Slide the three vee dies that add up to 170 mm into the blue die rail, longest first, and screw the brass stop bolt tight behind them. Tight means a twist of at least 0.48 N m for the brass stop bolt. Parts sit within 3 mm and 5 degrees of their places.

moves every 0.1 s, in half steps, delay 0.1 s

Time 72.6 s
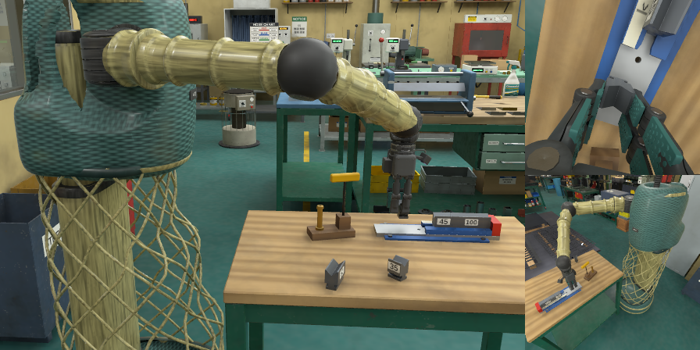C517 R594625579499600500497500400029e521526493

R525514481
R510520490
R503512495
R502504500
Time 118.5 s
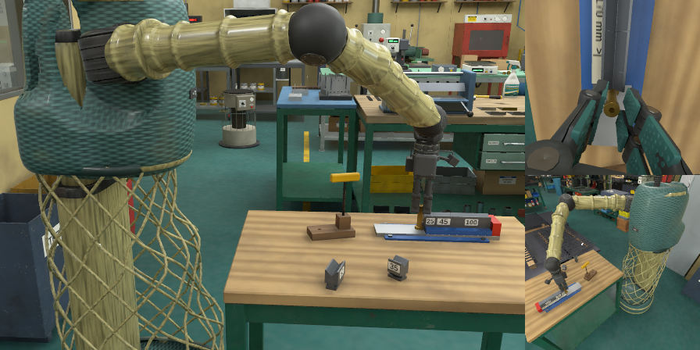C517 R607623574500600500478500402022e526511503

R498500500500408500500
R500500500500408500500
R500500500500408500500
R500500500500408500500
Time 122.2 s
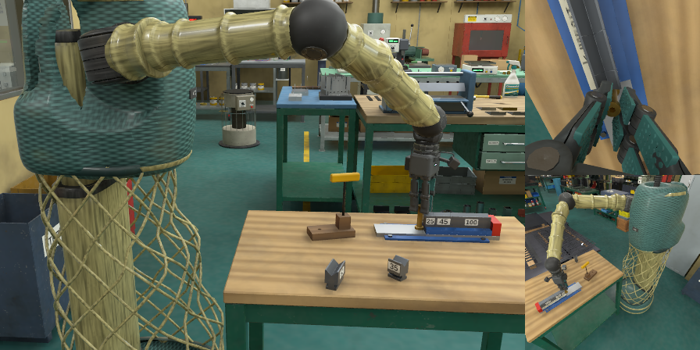C517 R607623574500600500434500425013e527508505

R500498500500580500500
R500498500500580500500
R500498500500580500500
R500498502500580500500
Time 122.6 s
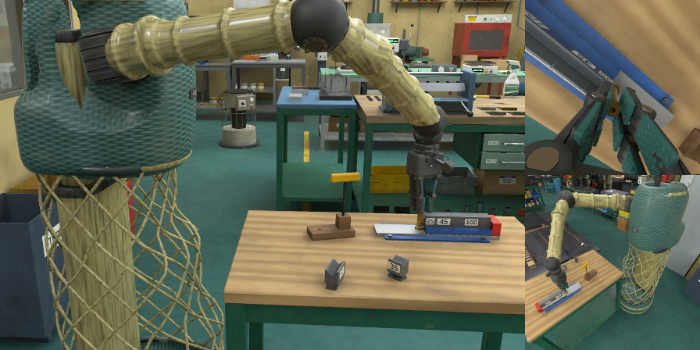C517 R607623574500600500403500475013e527504507

R498498502500580500500
R498498500500564500500
R500498500500530500500
R500498500500508500500
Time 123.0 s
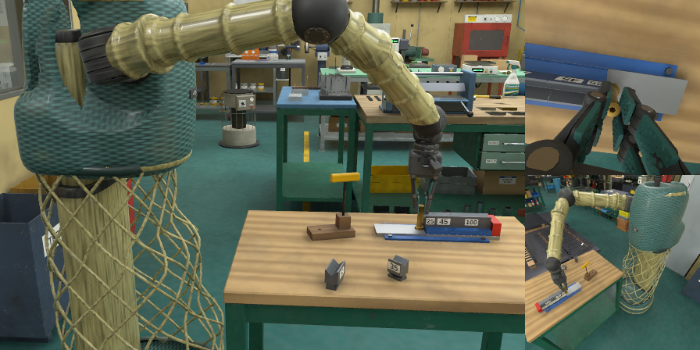C517 R607623574500600500403500525013e528501510

hold
hold
R500500500500500500515
R500500500500500500509
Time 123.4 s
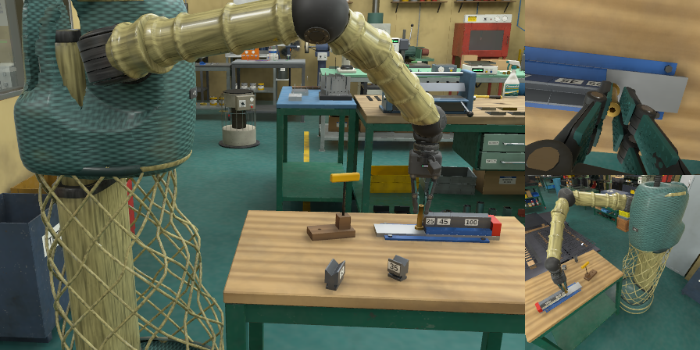C517 R607623574500600500403500526013e528500510

hold
hold
hold
hold
R498498500500480500500
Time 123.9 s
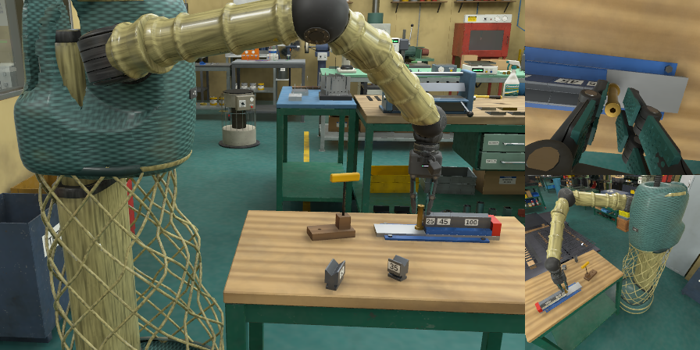C517 R607623574500600500403500526022e528501510

R498500500500442500500
R500500500500416500500
R500500500500408500500
R500498502500408500500
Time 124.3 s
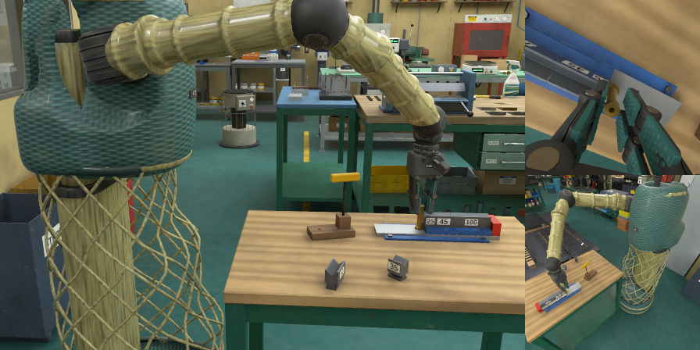C517 R607623574500600500402500481022e527503508

R500500502500408500500
R500500502500406500500
R500500500500406500500
R500500500500408500500
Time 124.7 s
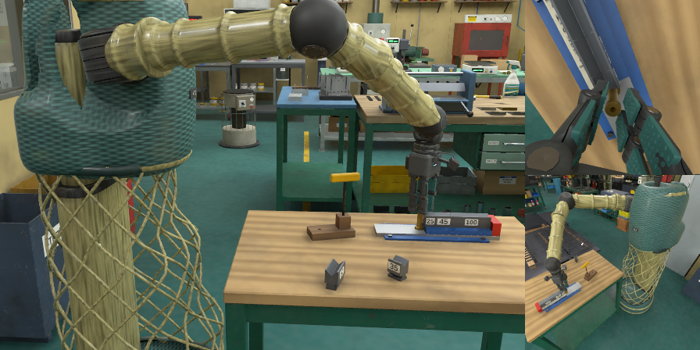C517 R607623574500600500437500423022e527507506

R498500500500408500500
R498500500500408500500
R500500500500408500500
R500500502500408500500
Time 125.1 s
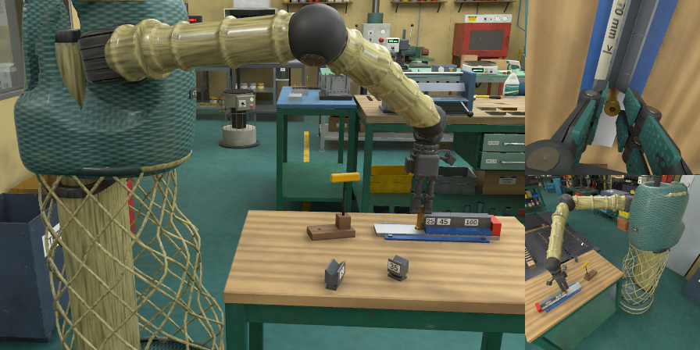C517 R606623574500600500500500400022e526511503

R500500500500406500500
R500500500500406500500
R500500500502408500500
R500500500500408500500
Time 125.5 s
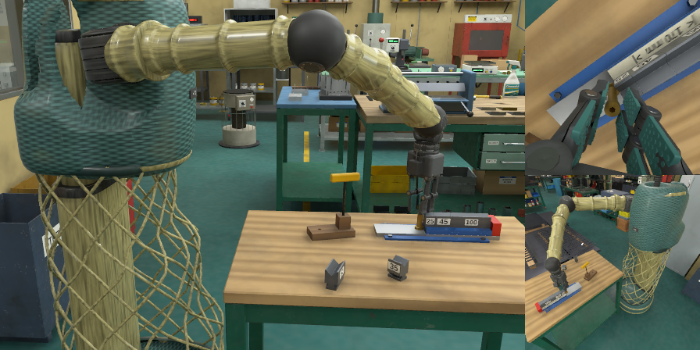C517 R607623574500600500564500423022e526513502

R500498502500408500500
R498498502500422500500
R498500500500456500500
hold
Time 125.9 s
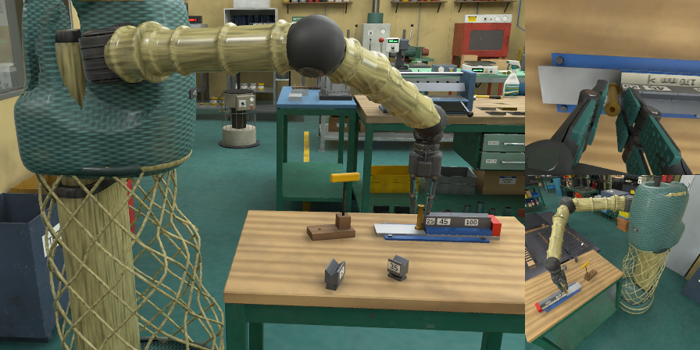C517 R606623574500600500596500473022e525516501

hold
hold
hold
R498500502500500500478
hold
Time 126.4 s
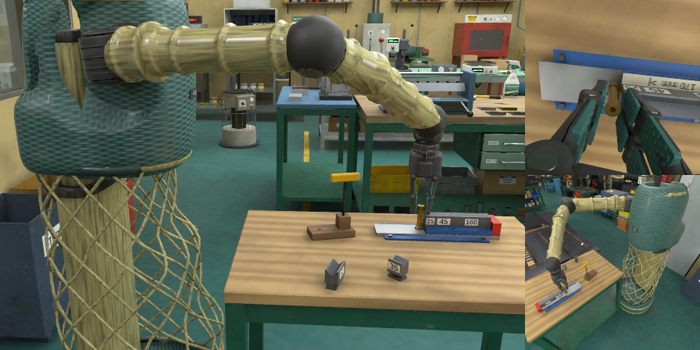C517 R606623574500600500597500475022e525516501

hold
hold
hold
R500500500
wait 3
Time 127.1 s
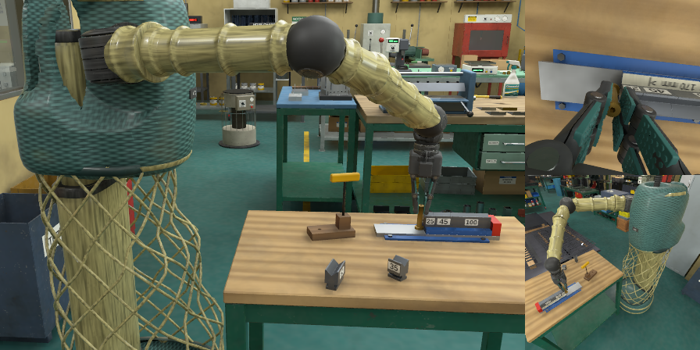C517 R607623574500600500597500475013e525516501

R500500500500514500500
R500500500500544500500
R500500500500568500500
R500500500500578500500
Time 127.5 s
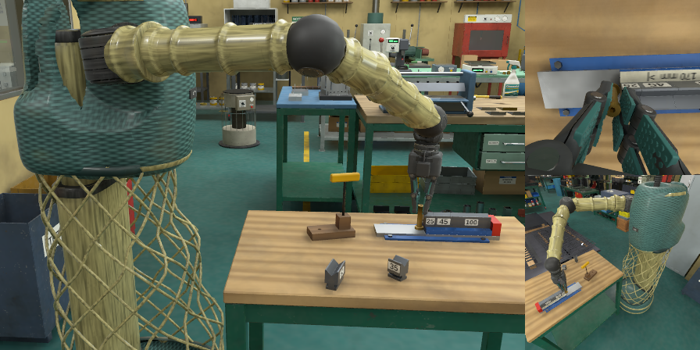C517 R607623574500600500589500455013e526515501

R500500502500580500500
R500500502500580500500
R500500500500580500500
R500500500500580500500
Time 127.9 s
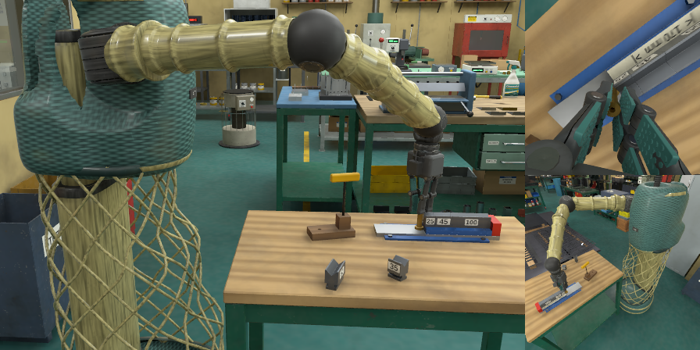C517 R607623574500600500549500413013e526513502

R500500500500582500500
R500500500500580500500
R500500500500580500500
R500500500500580500500
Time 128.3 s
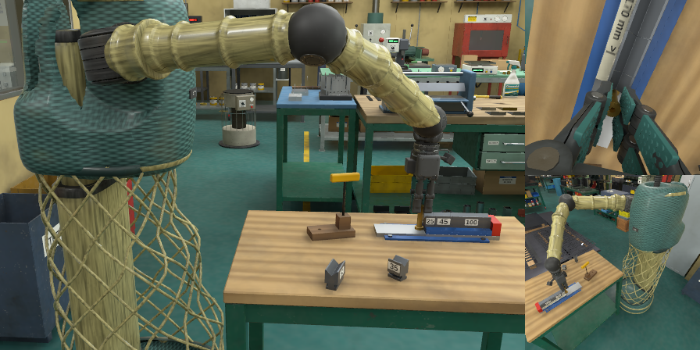C517 R607623574500600500491500400013e526510503

R500500502500580500500
R500500502500580500500
R500500502500580500500
R500500500500580500500
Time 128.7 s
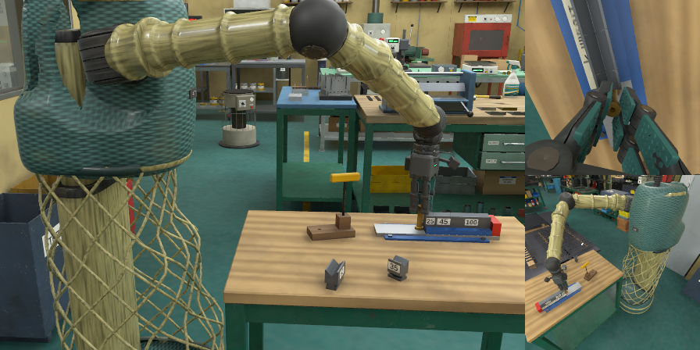C517 R607624574500600500436500423013e527507505

R500500500500580500500
R500500500500580500500
R500500500500580500500
R500500502500580500500
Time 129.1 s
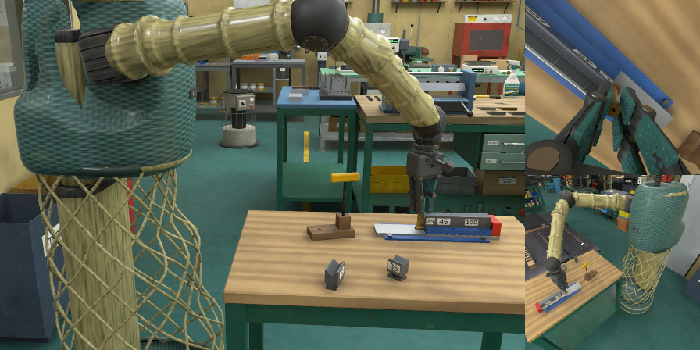C517 R607624574500600500404501472013e527504508

R500500502500582500500
R500500502500568500500
R500498500500536500500
R500498500500512500500
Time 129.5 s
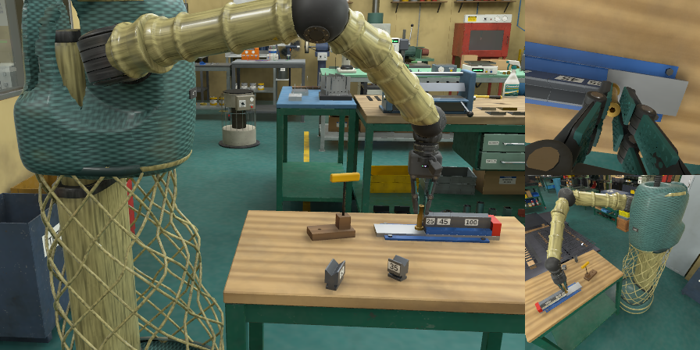C517 R607624574501600500403501524013e528500511

hold
hold
R500500500500500500515
R500500500500500500509
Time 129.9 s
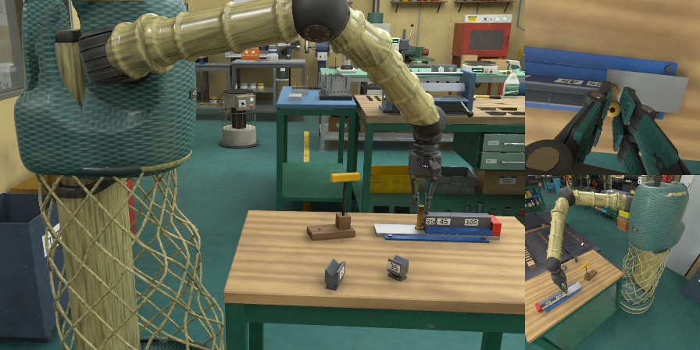C517 R607624574501600500403500526013e528500511

hold
hold
hold
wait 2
R498498502500486500500
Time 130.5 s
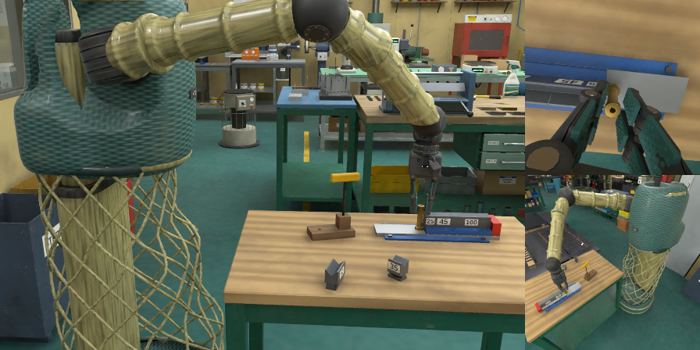C517 R607624574501600500403500526022e528500511

R498498502500450500500
R500500500500420500500
R500500498500410500500
R500502498500408500500
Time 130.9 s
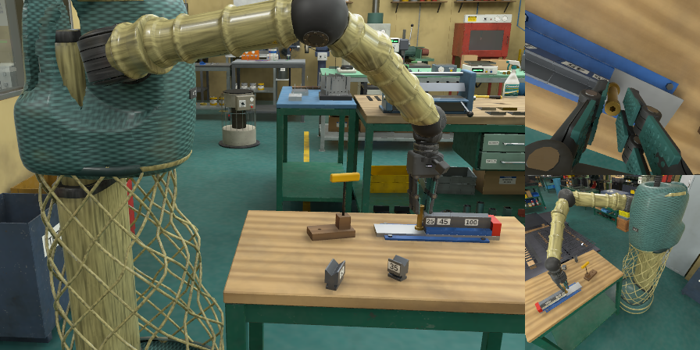C517 R607623574500600500401500485022e528502509

R500500502500406500500
R500500502500406500500
R498500502500408500500
R498500500500408500500
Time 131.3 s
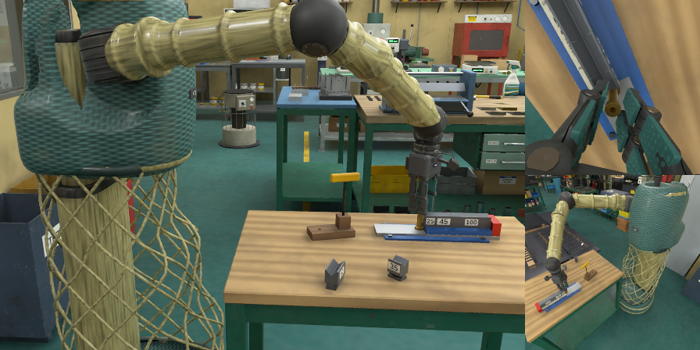C517 R607624574500600501433500425022e527506506

R500498498500408500500
R500500500500408500500
R500500502500408500500
R500500502500406500500
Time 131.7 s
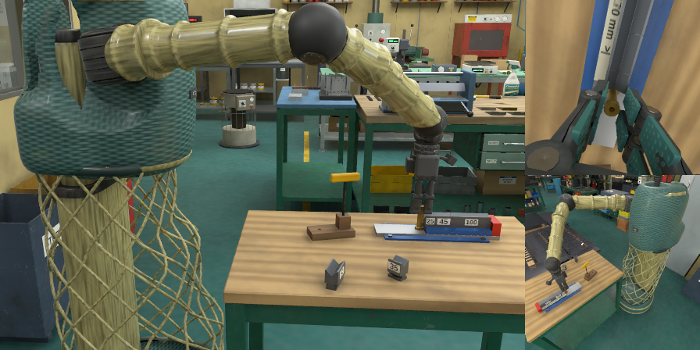C517 R606624574499600500496500400022e526510504

R500498502500408500500
R498500500500408500500
R498500500500408500500
R500500500500408500500
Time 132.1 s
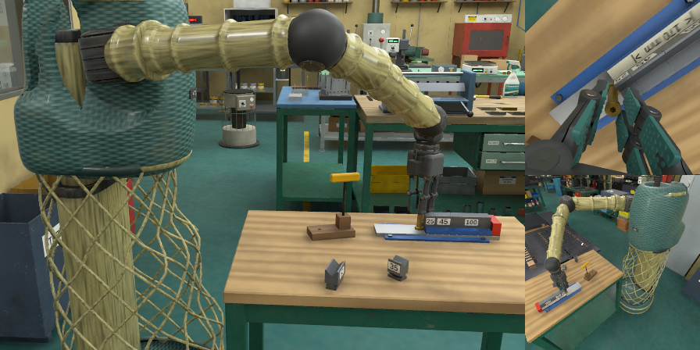C517 R606623574499600500561500420022e526513502

R500500500500408500500
R500500500500416500500
R500500500500448500500
hold
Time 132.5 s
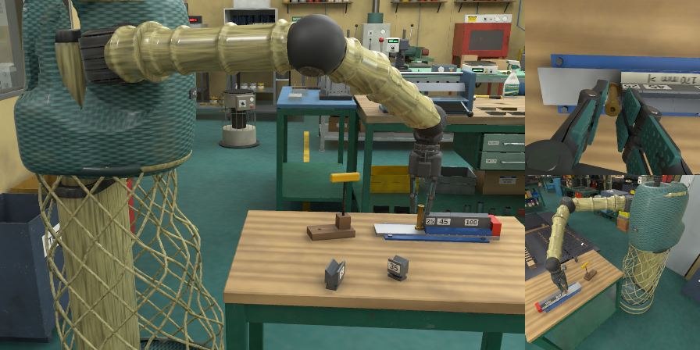C517 R607623574500600500596500471022e526515501

hold
R498500502
hold
hold
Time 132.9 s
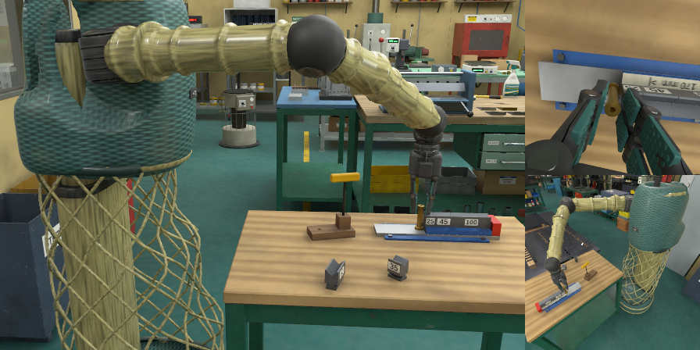C517 R606624574500600500597500474022e526516501

R500500500500500500478
hold
hold
hold
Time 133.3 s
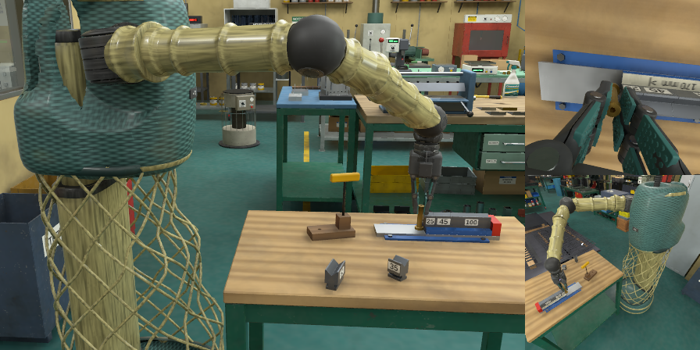C517 R607624574500600500597500474013e526516501

hold
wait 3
R500498500500508500500
R500498500500536500500
R498498500500564500500
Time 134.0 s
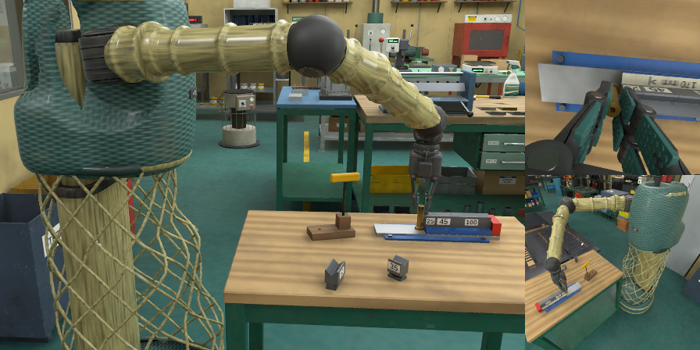C517 R607624574500600500595500469013e526516501

R498500500500578500500
R500500500500580500500
R500498502500580500500
R500498502500580500500
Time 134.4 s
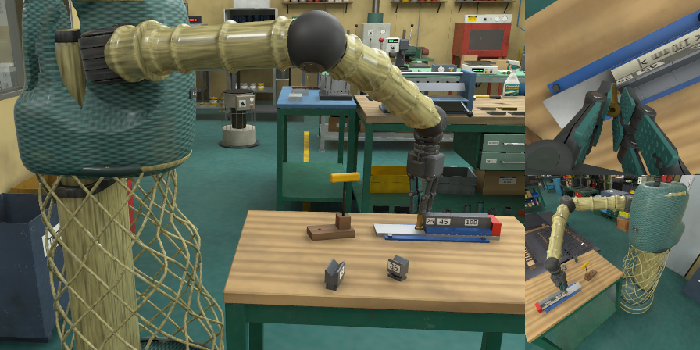C517 R607624574500600500563500423013e526514502

R500498500500580500500
R500498500500580500500
R500498500500580500500
R500498500500582500500
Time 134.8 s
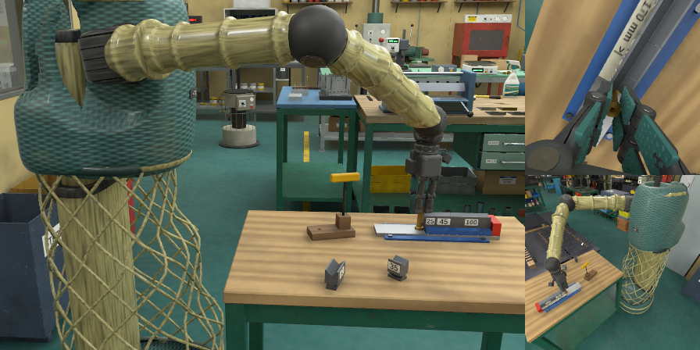C517 R607624574500600500509501400013e526511503

R500498502500582500500
R500498502500580500500
R500498502500578500500
R500498500500580500500
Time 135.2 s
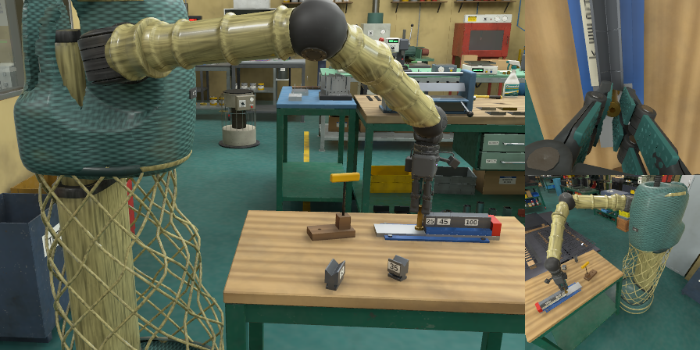C517 R607624574500600501451501413013e527508505

R500498500500580500500
R500498500500580500500
R500500500500580500500
R500500502500580500500
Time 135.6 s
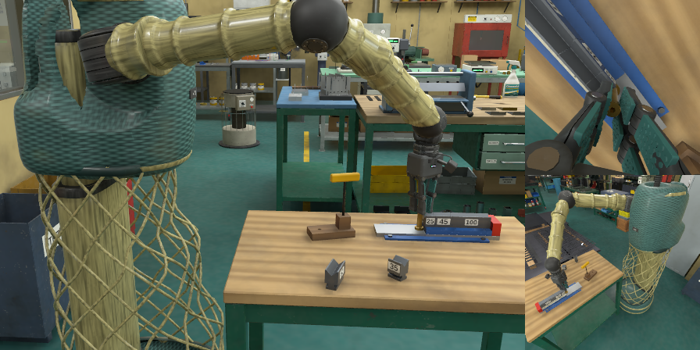C517 R607624574500600501410501456013e527505507

R500500502500580500500
R500500502500580500500
R500498500500572500500
R500498500500544500500
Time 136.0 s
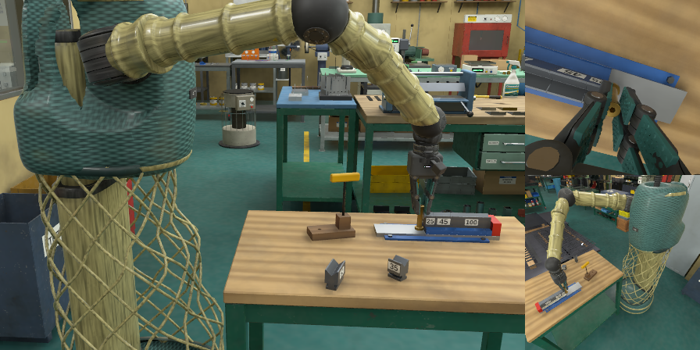C517 R607624574501600501401501513013e528501510

R500498500498516500500
hold
hold
R500500500500500500514
R500500500500500500509
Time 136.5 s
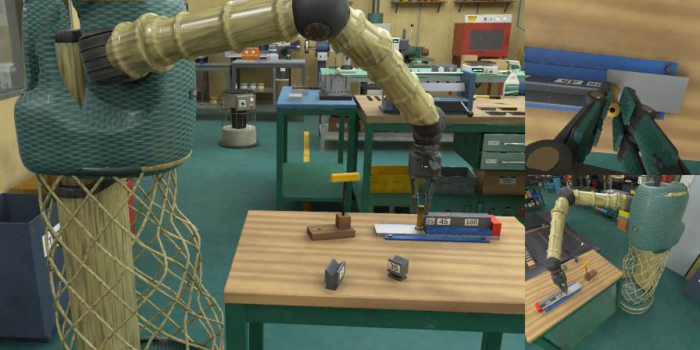C517 R607624574501600500403501526013e528499511

hold
hold
hold
hold
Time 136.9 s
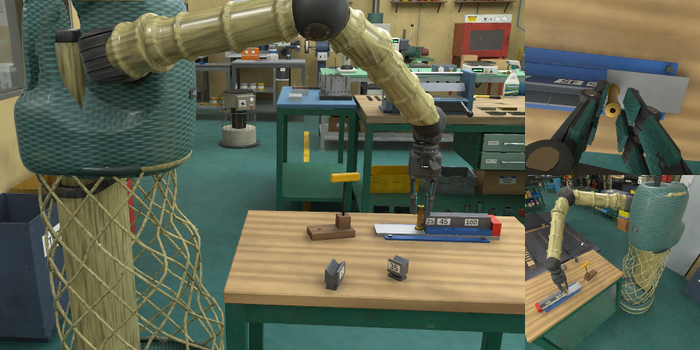C517 R607624574501600500403501526022e528499511

hold
R498498502500492500500
R498498502500458500500
R500500500500424500500
R500500500500410500500
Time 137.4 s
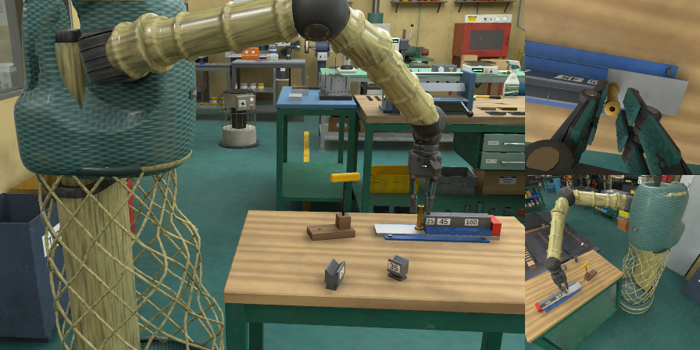C517 R606624574501600500401501513022e528500511

R500500500500408500500
R500500500500408500500
R500500500500408500500
R500500500500406500500
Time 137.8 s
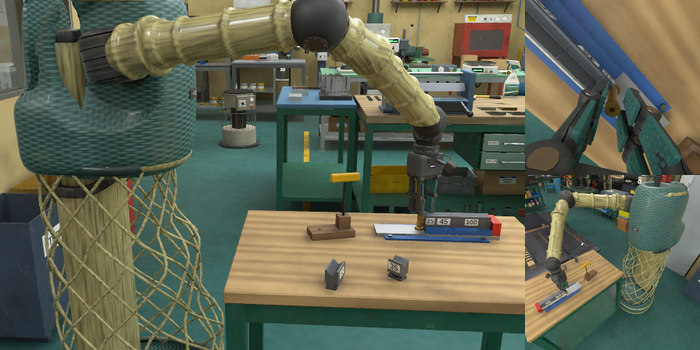C517 R607624574500600501414500448022e527505507

R500502500500406500500
R500500500500408500500
R498500502500408500500
R498500502500408500500
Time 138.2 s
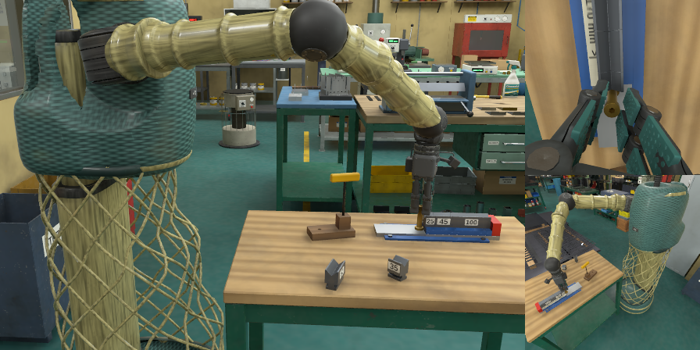C517 R607624574500600500467500406022e527509505

R498500500500408500500
R500498500500408500500
R500498500500406500500
R500500500500406500500
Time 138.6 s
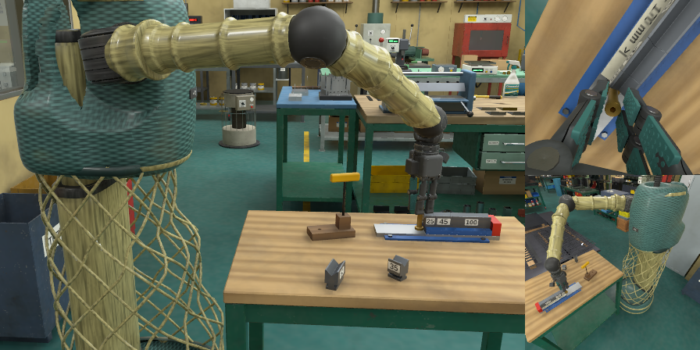C517 R606624574499600500535500406022e526512503

R500500502500408500500
R500500500500408500500
R500500500500412500500
R498500502500442500500
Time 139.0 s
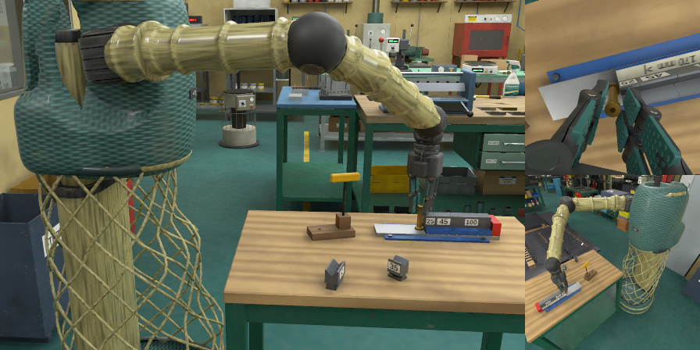C517 R607624574499600500587500450022e526515502

R498500502500478500500
hold
R500500500
hold
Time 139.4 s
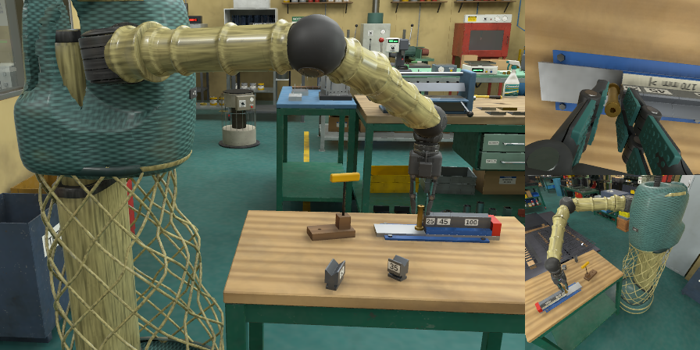C517 R607624574500600500597500474022e526515501

hold
R500500500500500500478
hold
hold
hold
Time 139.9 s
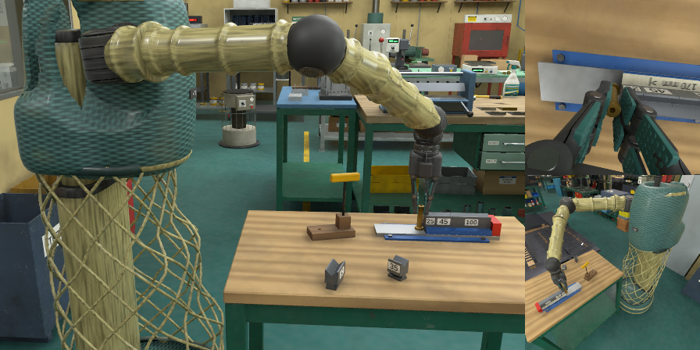C517 R607624574500600500597500474014e526516501

hold
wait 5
R500498500500514500500
R500498500500546500500
R500498500500572500500
